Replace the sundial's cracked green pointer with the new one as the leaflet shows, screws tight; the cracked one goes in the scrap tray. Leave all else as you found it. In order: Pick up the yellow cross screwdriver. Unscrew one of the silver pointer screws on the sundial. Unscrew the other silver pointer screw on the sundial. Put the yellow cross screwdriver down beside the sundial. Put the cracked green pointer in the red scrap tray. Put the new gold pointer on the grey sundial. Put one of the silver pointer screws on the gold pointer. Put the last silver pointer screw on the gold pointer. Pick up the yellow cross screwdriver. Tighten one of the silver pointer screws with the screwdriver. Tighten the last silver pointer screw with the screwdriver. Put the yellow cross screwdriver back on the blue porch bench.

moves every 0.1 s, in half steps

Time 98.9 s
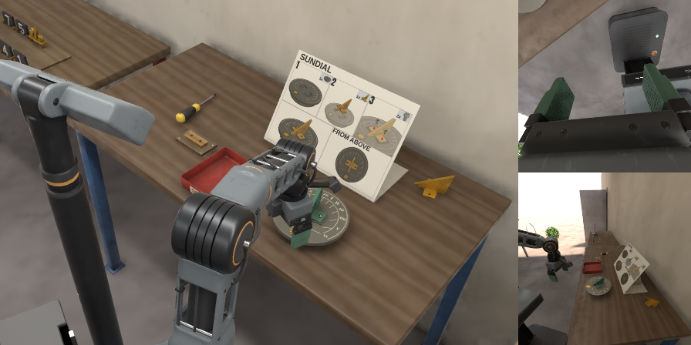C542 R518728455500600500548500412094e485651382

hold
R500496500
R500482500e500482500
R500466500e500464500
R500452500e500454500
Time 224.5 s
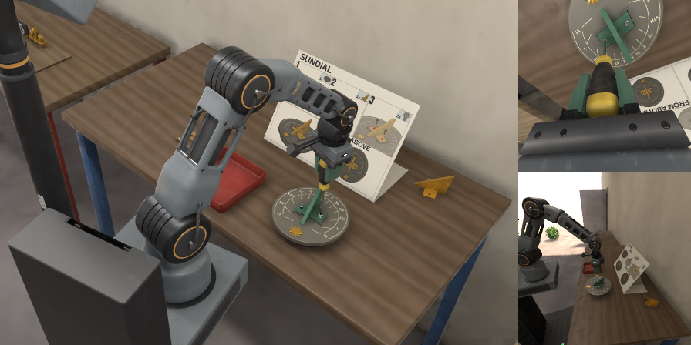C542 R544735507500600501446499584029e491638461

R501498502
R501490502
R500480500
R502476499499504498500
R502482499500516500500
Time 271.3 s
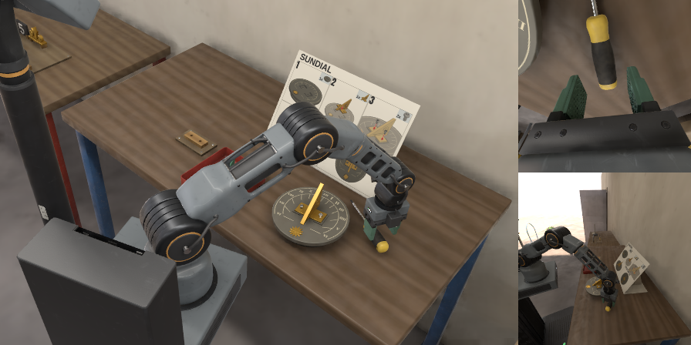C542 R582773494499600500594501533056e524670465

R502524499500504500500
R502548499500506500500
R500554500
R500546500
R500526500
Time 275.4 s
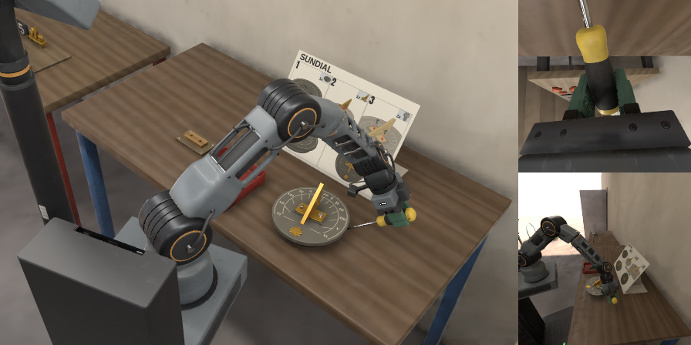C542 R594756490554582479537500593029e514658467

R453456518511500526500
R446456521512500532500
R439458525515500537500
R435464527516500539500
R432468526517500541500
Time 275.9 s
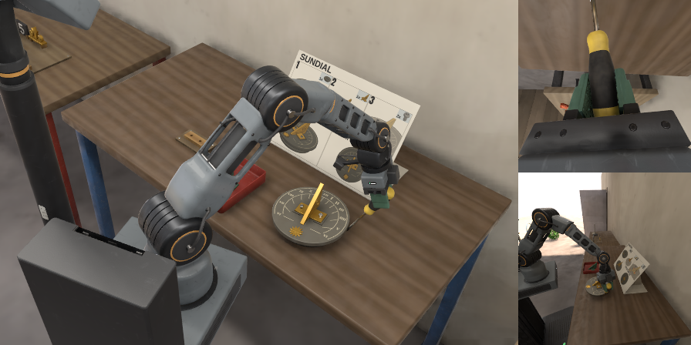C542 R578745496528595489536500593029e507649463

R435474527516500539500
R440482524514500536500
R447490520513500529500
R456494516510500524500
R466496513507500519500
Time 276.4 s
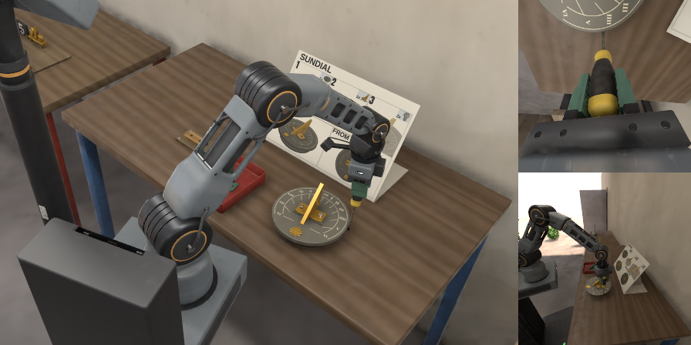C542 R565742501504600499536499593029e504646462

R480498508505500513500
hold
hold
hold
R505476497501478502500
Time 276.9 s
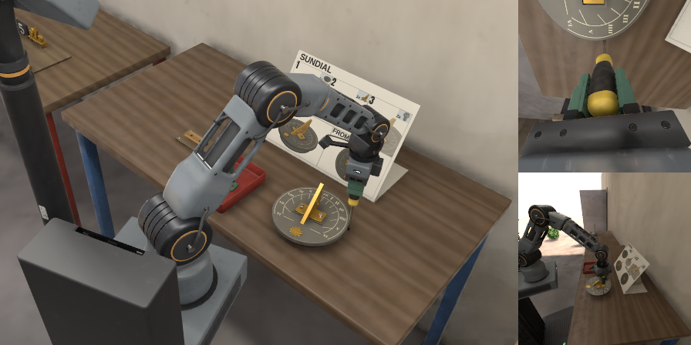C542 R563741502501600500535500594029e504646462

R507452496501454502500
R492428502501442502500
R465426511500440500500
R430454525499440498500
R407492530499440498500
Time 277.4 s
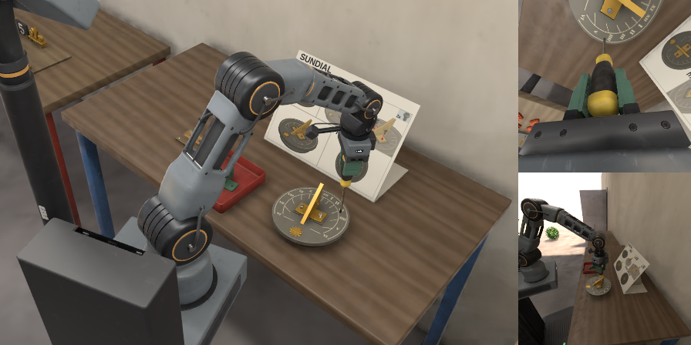C542 R554727505500600500483500599029e496640458

R422520527500440500500
R453526518501444502500
R480520508501466502500
R495508503500488500500
R500500500
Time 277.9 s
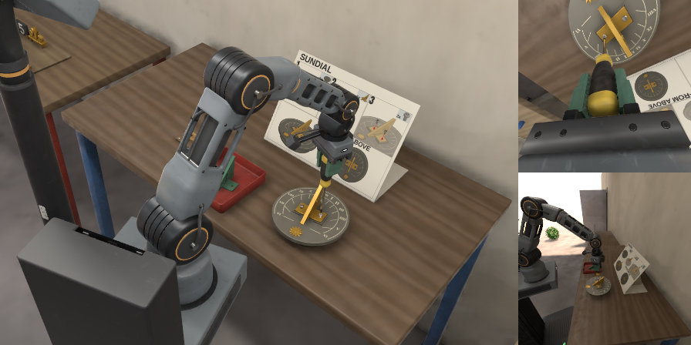C542 R545731508500600501453500588029e491638459

hold
hold
R499500498
R499504498
R500510500
R502516499500508500500
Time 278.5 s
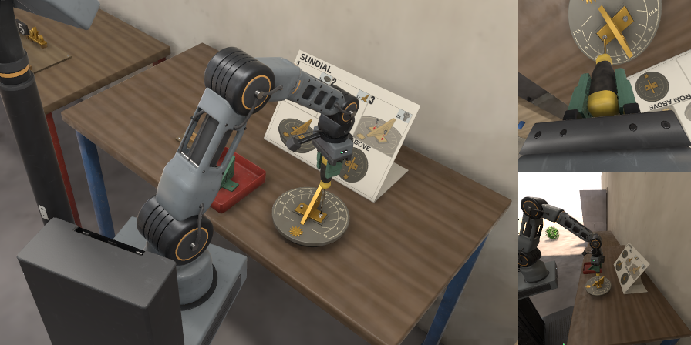C542 R545733508500600501454500589029e491638460

R502512499498548501500
R501506497498592501500
R501504497500616500500
R501504497500622500500
R501504497498624501500
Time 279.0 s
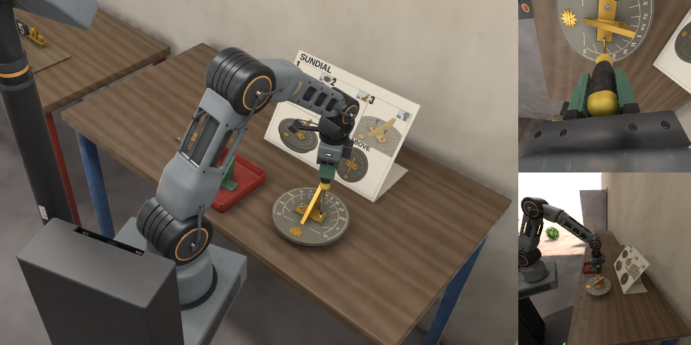C542 R545734508500600501538499593029e492638460

R499504498498624501500
R499504498497622499500
R499502498497622499500
R499502498498622501500
R497502499498624501500
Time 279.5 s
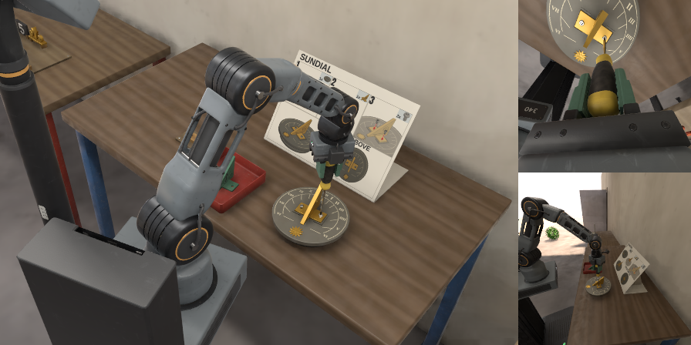C542 R545734507500600501600500508029e492638460

R497502499498622501500
R497502499498622501500
R499504498498622501500
R497504499498624501500
R498504501498622501500
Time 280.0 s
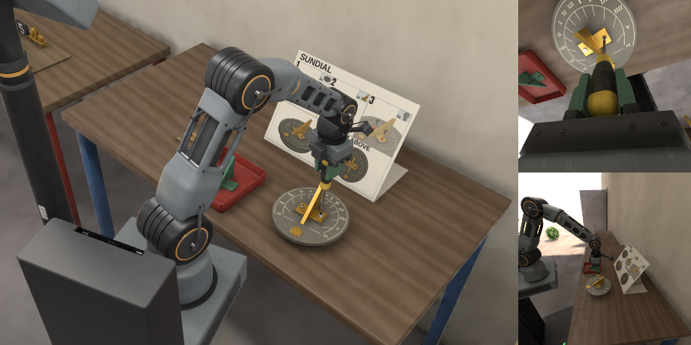C542 R544734507500600501552501414029e491638460

R500504500498622501500
R500504500499622503500
R500504500498624501500
R500504500498622501500
R501504502498622501500
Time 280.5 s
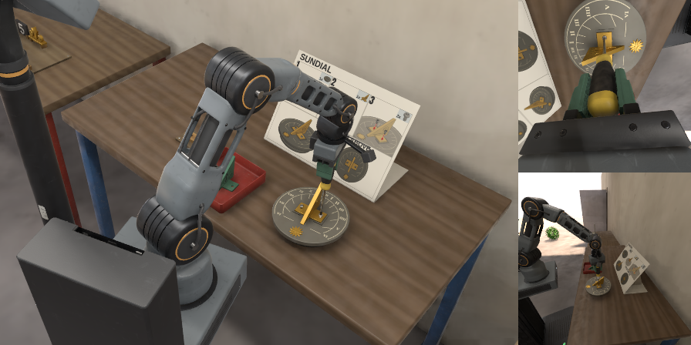C542 R544734508500600501448501415029e491638460

R503504501498622501500
R500502500500614500500
R500496500500574500500
R499488498500522500500
R499488498498456501500
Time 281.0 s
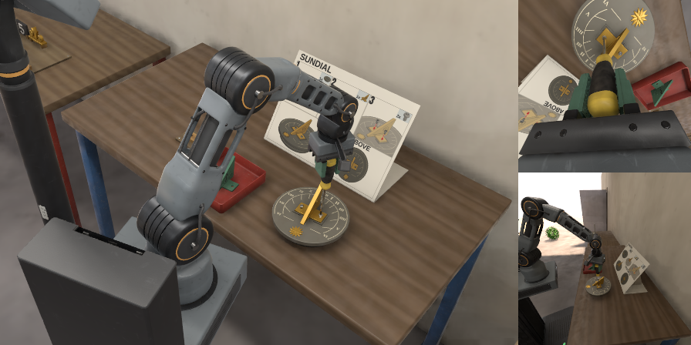C542 R544732508500600501408500460029e491638460

R499492498500406500500
R498498501500382500500
R498498501500380500500
R499500498500378500500
R501500497500378500500
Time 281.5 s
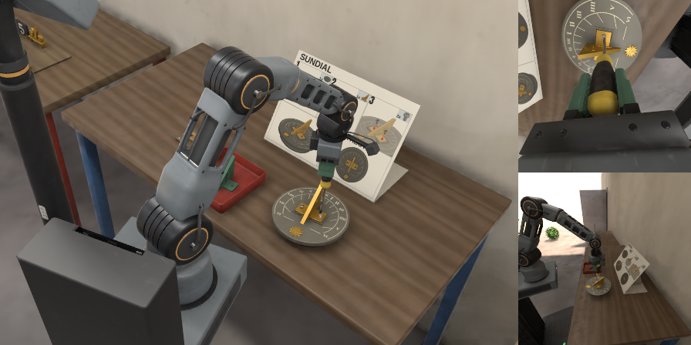C542 R544732507500600500489500401029e491638459

R502500499500378500500
R500498500500378500500
R500500500500378500500
R502500499500378500500
R502500499500378500500
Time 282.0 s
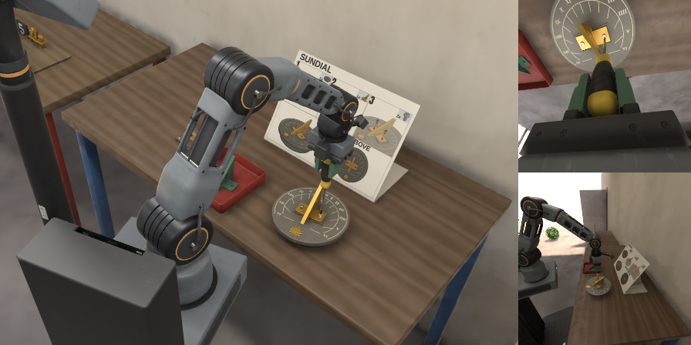C542 R544732507499600500584500445029e491638459

R501498497500378500500
R501498497502378499500
R502498499502378499500
R501500502500378500500
R502500504499378498500
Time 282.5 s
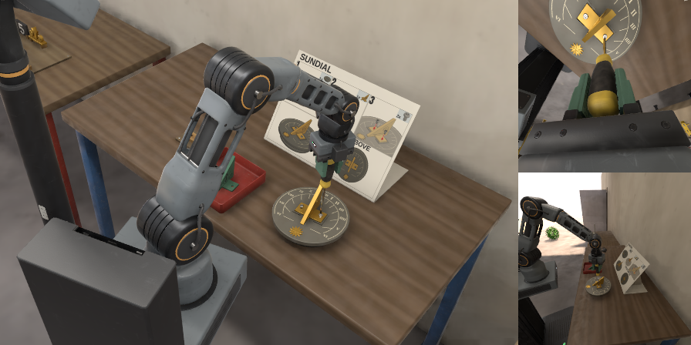C542 R545732507500600500592500539029e491638459

R501500502499378498500
R503500501500378500500
R503500501500378500500
R501498502500376500500
R499498503500376500500
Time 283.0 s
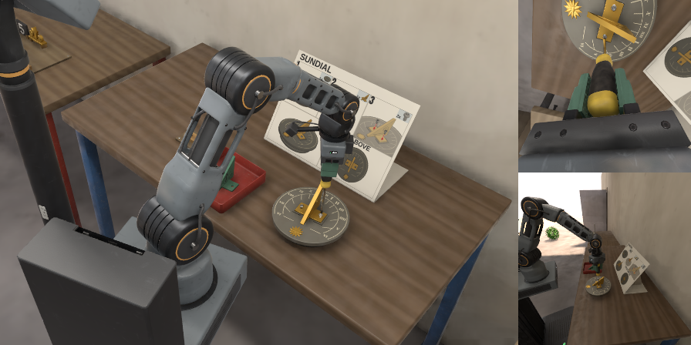C542 R545732508500600500495500600029e491638460

R498498501500386500500
R500500500500428500500
R500500500502472499500
hold
R500500500500500500500
hold
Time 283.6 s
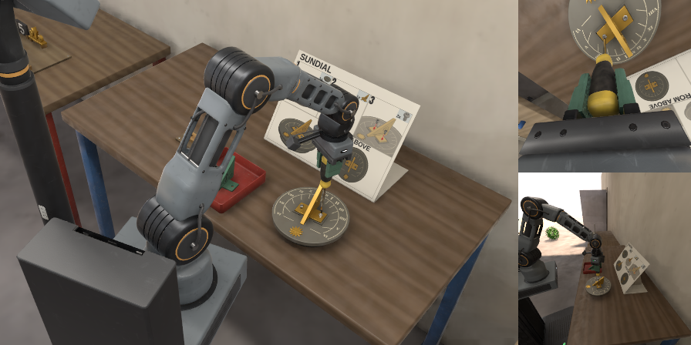C542 R545732508501600500453500589029e491638460

R500508500
R499516498500508500500
R499514498500548500500
R501506497500592500500
R501504497498616501500
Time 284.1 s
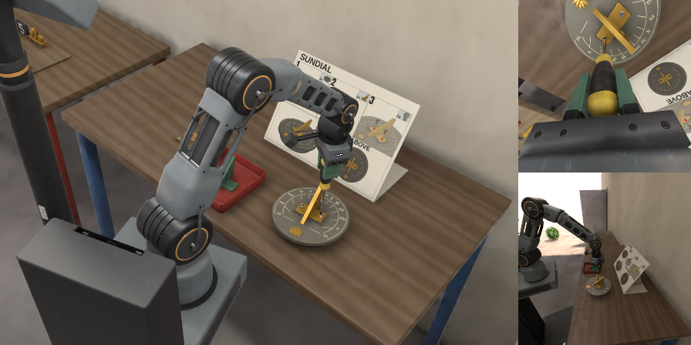C542 R545734508500600501484499599029e492638460

R501504497498624501500
R500504496498624501500
R498504496500624500500
R498504496498624501500
R499504498498624501500
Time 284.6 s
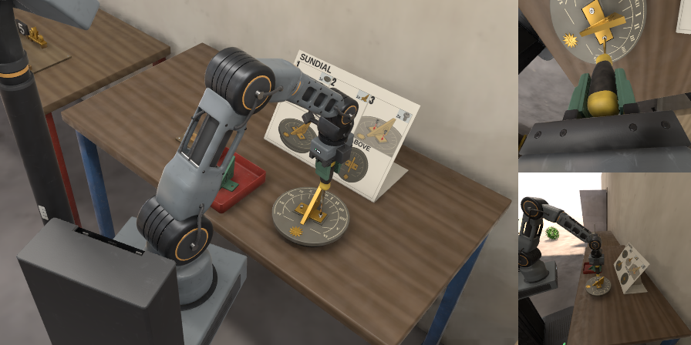C542 R545734507500600501581499559029e492638460

R496504497498624501500
R496504497498622501500
R496504497498622501500
R497504499499624503500
R497504499499624503500
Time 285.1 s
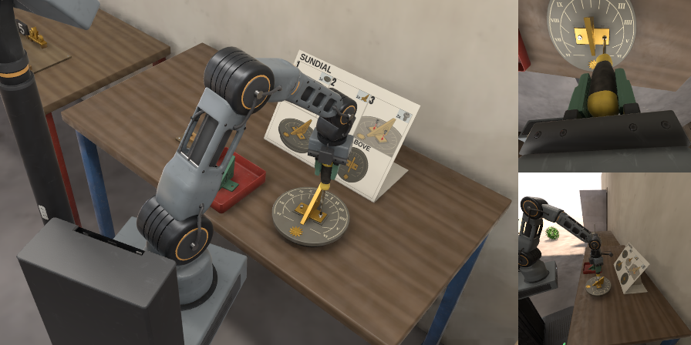C542 R544734507500600501589500455029e491638459

R498504501499624503500
R498504501499624503500
R498504501499624503500
R498504501499622503500
R501504502499624503500
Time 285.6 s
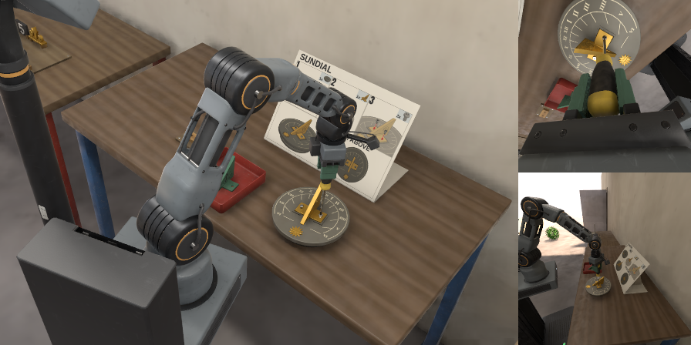C542 R544734508500600501500501400029e491638460

R501504502499624503500
R501504502499624503500
R500504500498622501500
R500504500500614500500
R500496500500574500500
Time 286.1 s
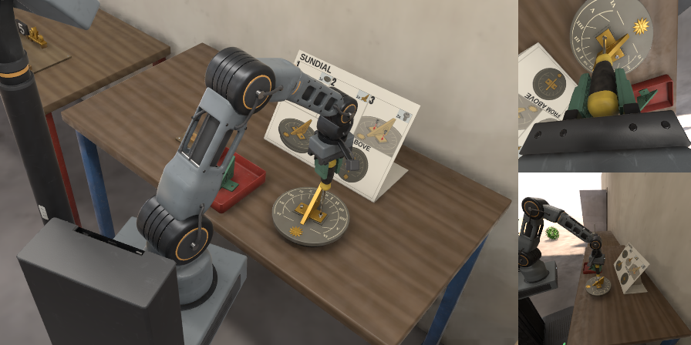C542 R544734508500600501412501452029e492638460

R500488500500524500500
R500488500500458500500
R497492499500406500500
R497498499500382500500
R497500499500380500500
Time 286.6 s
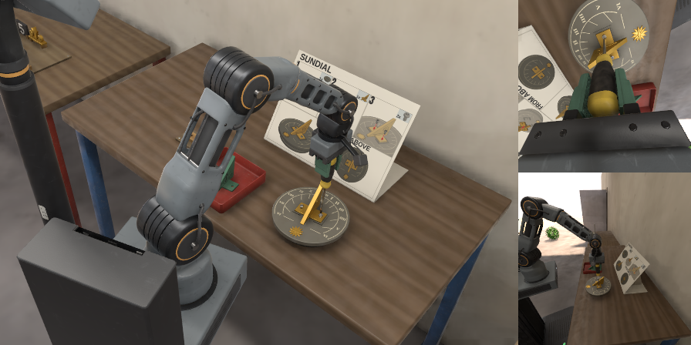C542 R544732508500600501439501421029e491638459

R499500498500380500500
R501498497500378500500
R501498497500378500500
R499500498499378498500
R499500498499378498500
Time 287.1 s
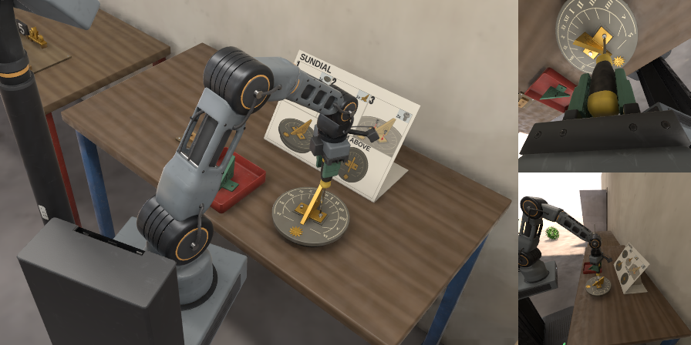C542 R544732507500600500542501409029e491637459

R501500497500378500500
R501500497500378500500
R502500499500378500500
R502500499500378500500
R504500500500378500500
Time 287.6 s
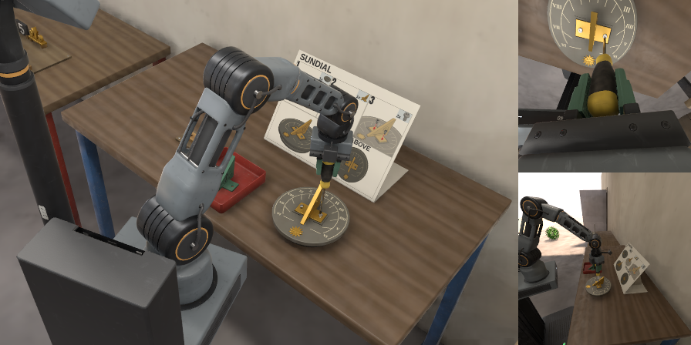C542 R544732507500600500600500497029e491638459

R504500500500378500500
R503500501500378500500
R501500502500378500500
R501500502502378499500
R501500502502378499500
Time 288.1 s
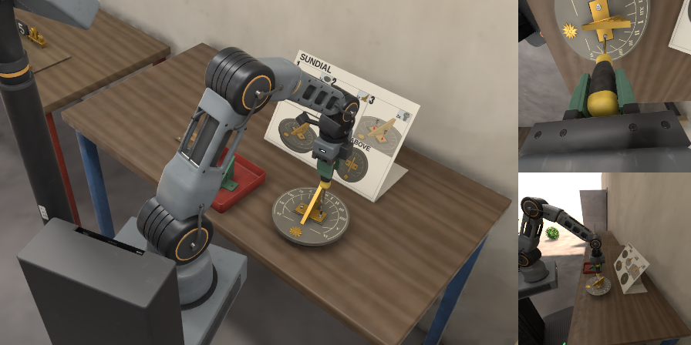C542 R545732507499600500558501582029e491638460

R501498502502378499500
R501498502499376498500
R501500502499386498500
R499508503500426500500
R500516500500478500500
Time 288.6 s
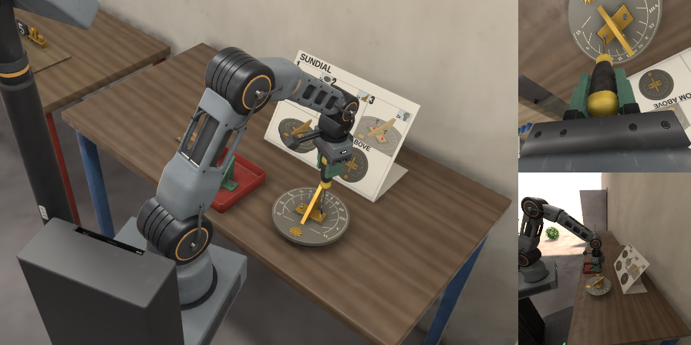C542 R545733508500600500455500589029e492638460

R499514498500544500500
R501506497500594500500
R501504497500618500500
R499504498500624500500
R498504496500624500500
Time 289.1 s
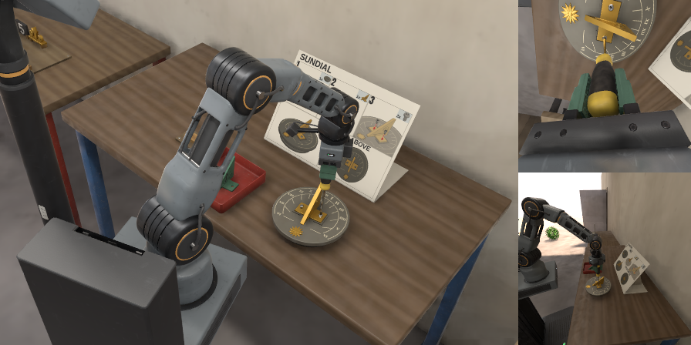C542 R545734508500600500527500596029e492638460

R498504496500624500500
R499504498499626503500
R499504498498626501500
R497504499498624501500
R496504497500624500500
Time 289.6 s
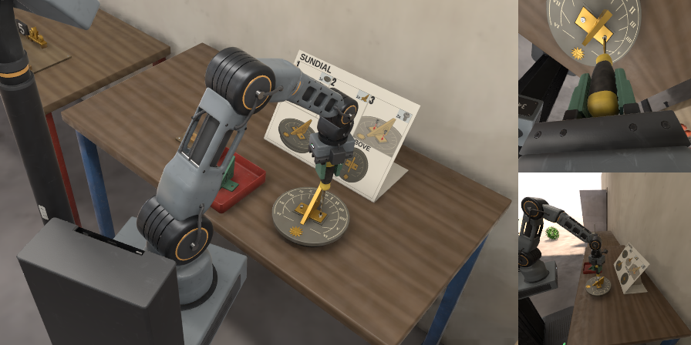C542 R545734507500600500598500519029e492638460

R496504497500624500500
R497504499498624501500
R498504501499624503500
R498504501499624503500
R498504501498624501500
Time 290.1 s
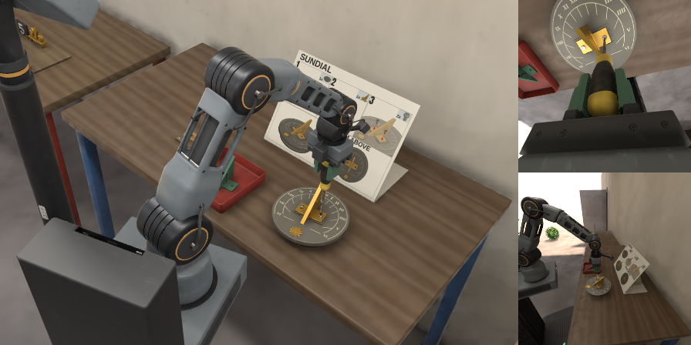C542 R544734507500600501562501421029e491638460

R498504501498624501500
R500504500499626503500
R500506500501626502500
R500504500498624501500
R499504503498624501500
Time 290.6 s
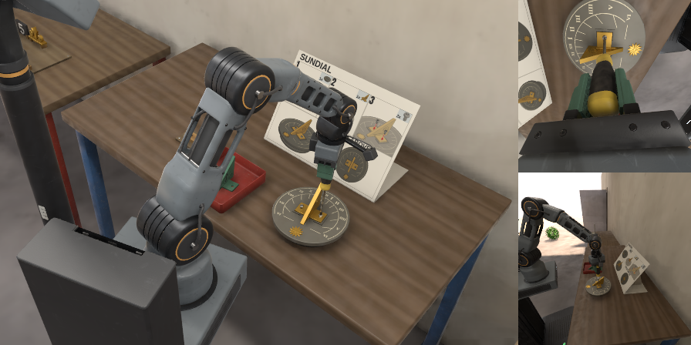C542 R544734508500600501458501409029e491638460

R501504502498624501500
R502504499501616502500
R502504499500576500500
R500504500500532500500
hold
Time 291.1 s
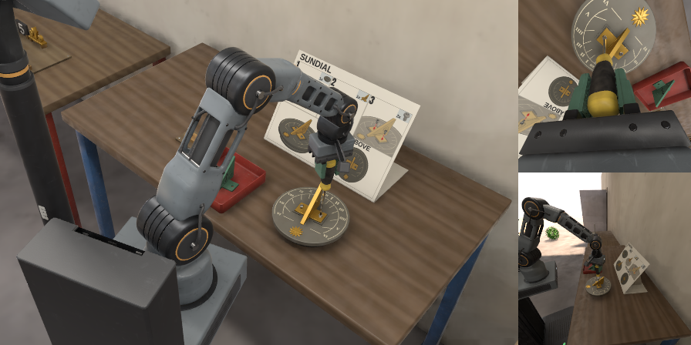C542 R544734508500600501407500464029e492638460

hold
R500494500
R498486501500492500500
R498486501500452500500
R497494499500408500500
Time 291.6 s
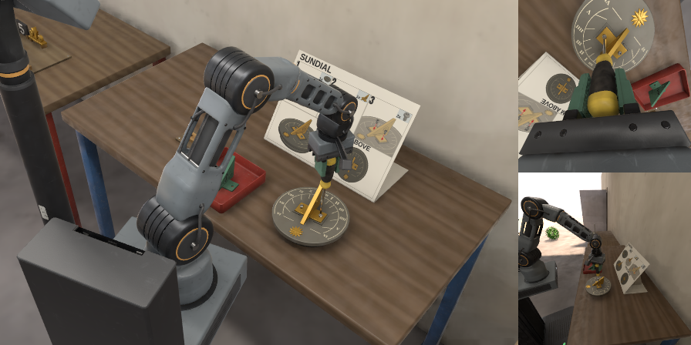C542 R544732508500600501412501452029e491638460

R499500498500384500500
R498500496500378500500
R498500496500378500500
R499500498499378498500
R501500497499378498500
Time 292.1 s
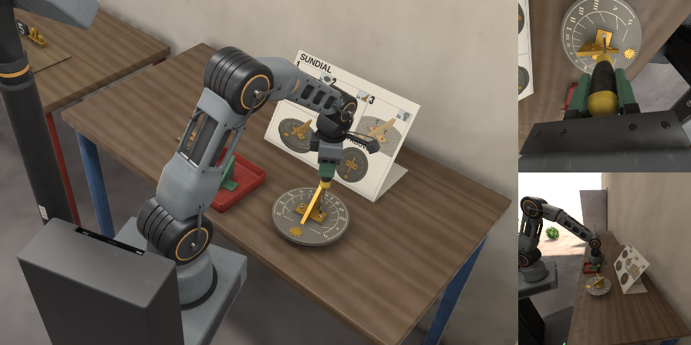C542 R544732508500600501500501400029e491638459

R501500497500378500500
R501500497500378500500
R501500497500378500500
R501500497500378500500
R501498497500378500500
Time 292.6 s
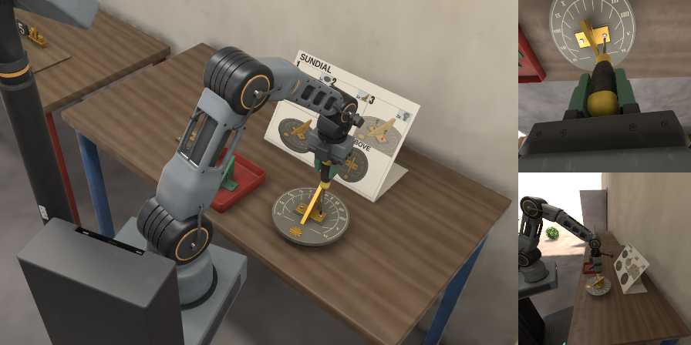C542 R544733507500600500583501445029e491637459

R504498498499378498500
R504500498499378498500
R503500501500378500500
R503500501500378500500
R504500503500378500500
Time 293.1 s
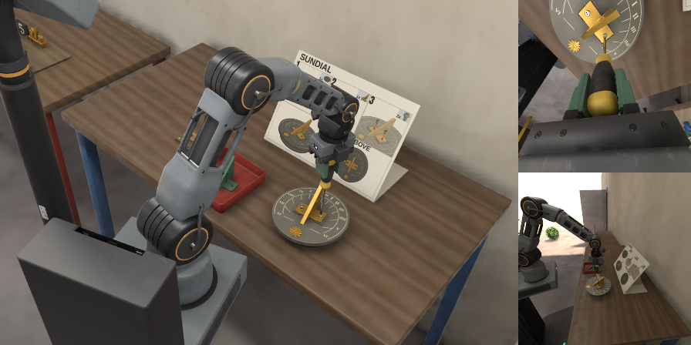C542 R545732507500600500581500559029e491638459

R502500504500378500500
R502500504500376500500
R501498502502378499500
R501498502502378499500
R499500503500386500500
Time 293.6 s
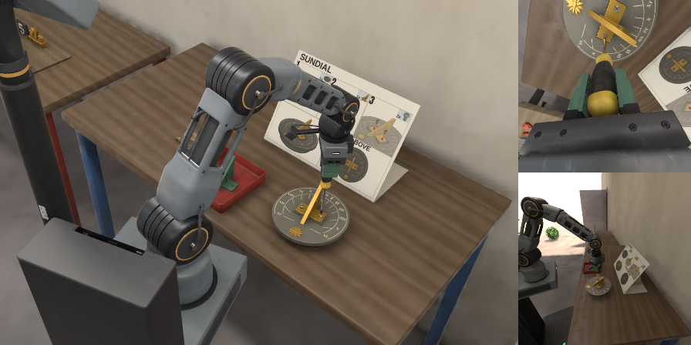C542 R545732508500600500485500599029e491638460

R499508503500426500500
R501514502500480500500
R501512497500544500500
R501504497500592500500
R498504496500618500500
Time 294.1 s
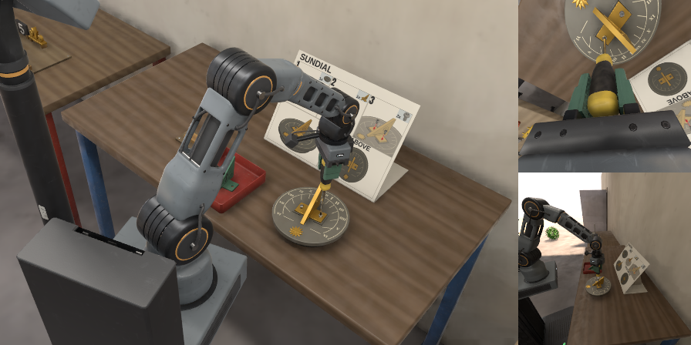C542 R545734508500600501484499599029e492638460

R498504496498624501500
R498502496498624501500
R496502497498624501500
R496502497498624501500
R496502497498622501500
